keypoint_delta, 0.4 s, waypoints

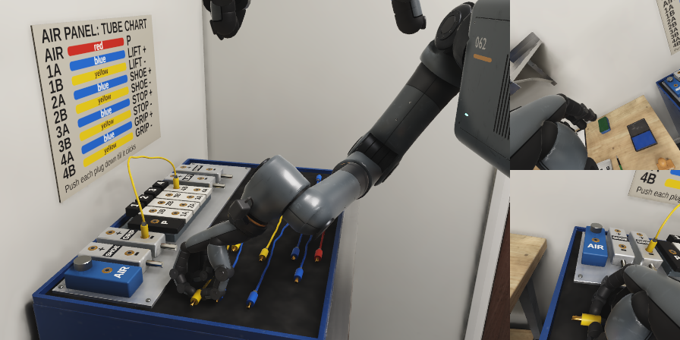R -91 446 618, -14 91 -38, -84 9 53, 0, tips 17 33 108, 25 56 109, 6 44 65, -13 41 59. L 42 11 321, 0 100 0, 100 0 -1, 96, tips 17 13 122, 29 -106 123, 6 -107 125, -18 -107 121. Base. Camera 453, 0 35 94, 100 0 0

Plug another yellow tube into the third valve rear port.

R501506500496499502503499497t501504498i500496498m500500501r500500500 L500500499 B500500500
